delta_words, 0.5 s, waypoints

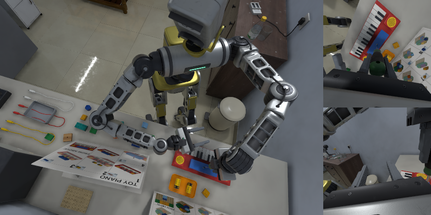R 236 721 180, 96 6 27, 27 0 -96, 54. L 269 717 48, 0 100 0, 4 0 -100, 33. Base. Camera 937, 5 92 40, 100 -6 0

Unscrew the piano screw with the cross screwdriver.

R right 0 L right 1 up 20 near 1 cw 18 close 10 B500500500
